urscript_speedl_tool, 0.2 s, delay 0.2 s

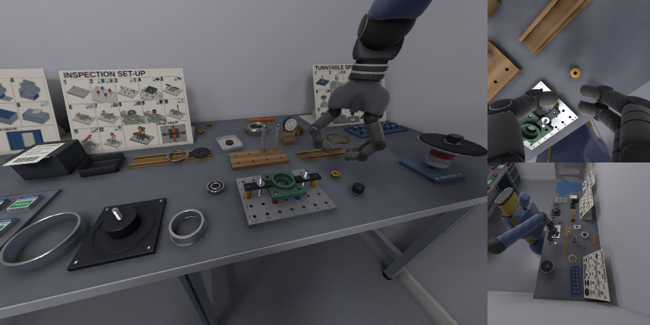R 249 225 373, 0 100 -1, 85 0 -53, 32, tips 0 -28 158, 15 27 160, -15 26 160. Base. Head -3 34. Camera 318, 0 56 83, 100 0 0

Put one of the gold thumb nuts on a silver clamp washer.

speedl(in_tool([0.038, 0.033, 0.080, 0.01, -0.03, -0.45]), a=5)
rq_move(201)
set_thumb([0.000, 0.000, 0.000])
set_index([0.000, 0.000, 0.000])
set_middle([0.000, 0.000, 0.000])
set_base([0.000, 0.000, 0.00])
set_head([0.00, 0.00])
